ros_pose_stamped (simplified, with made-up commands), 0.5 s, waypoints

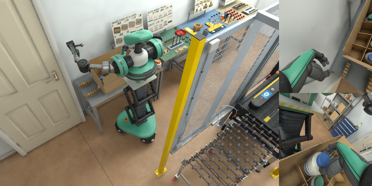R 295 -11 289, -5 5 -100, -49 87 7, 47, tips 15 17 124, 24 80 126, 6 79 125, -10 42 56, -22 42 51. L 560 392 383, -22 13 -97, -84 48 26, 17, tips 15 -31 124, 24 -62 125, 6 -63 125, -10 -40 66, -21 -39 59. Base. Camera -1116 808 1765, 51 -37 -78, -58 -81 1
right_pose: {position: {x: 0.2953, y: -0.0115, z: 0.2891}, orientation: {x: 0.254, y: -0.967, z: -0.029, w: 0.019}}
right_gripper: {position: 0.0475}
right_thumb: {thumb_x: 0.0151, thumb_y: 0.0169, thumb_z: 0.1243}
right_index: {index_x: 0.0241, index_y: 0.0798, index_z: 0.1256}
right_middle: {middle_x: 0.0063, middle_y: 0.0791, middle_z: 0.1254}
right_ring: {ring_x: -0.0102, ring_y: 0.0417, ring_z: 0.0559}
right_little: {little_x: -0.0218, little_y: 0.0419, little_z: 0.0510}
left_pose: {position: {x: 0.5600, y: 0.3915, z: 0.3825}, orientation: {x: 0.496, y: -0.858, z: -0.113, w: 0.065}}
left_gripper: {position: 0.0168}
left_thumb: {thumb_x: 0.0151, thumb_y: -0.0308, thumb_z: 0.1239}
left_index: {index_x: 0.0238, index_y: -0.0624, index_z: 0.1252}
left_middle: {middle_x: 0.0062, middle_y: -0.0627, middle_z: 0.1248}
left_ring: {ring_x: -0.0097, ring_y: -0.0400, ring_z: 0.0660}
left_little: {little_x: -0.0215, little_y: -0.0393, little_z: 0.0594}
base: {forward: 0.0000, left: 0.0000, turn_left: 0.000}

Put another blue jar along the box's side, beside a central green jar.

right_pose: {position: {x: 0.2923, y: 0.0019, z: 0.2473}, orientation: {x: 0.254, y: -0.967, z: -0.031, w: 0.014}}
right_gripper: {position: 0.0327}
right_thumb: {thumb_x: 0.0169, thumb_y: 0.0399, thumb_z: 0.1191}
right_index: {index_x: 0.0228, index_y: 0.0673, index_z: 0.1241}
right_middle: {middle_x: 0.0061, middle_y: 0.0677, middle_z: 0.1230}
right_ring: {ring_x: -0.0105, ring_y: 0.0420, ring_z: 0.0558}
right_little: {little_x: -0.0214, little_y: 0.0419, little_z: 0.0508}
left_pose: {position: {x: 0.5597, y: 0.3913, z: 0.3826}, orientation: {x: 0.496, y: -0.858, z: -0.113, w: 0.066}}
left_gripper: {position: 0.0172}
left_thumb: {thumb_x: 0.0152, thumb_y: -0.0307, thumb_z: 0.1244}
left_index: {index_x: 0.0238, index_y: -0.0623, index_z: 0.1254}
left_middle: {middle_x: 0.0068, middle_y: -0.0626, middle_z: 0.1248}
left_ring: {ring_x: -0.0098, ring_y: -0.0402, ring_z: 0.0658}
left_little: {little_x: -0.0209, little_y: -0.0395, little_z: 0.0586}
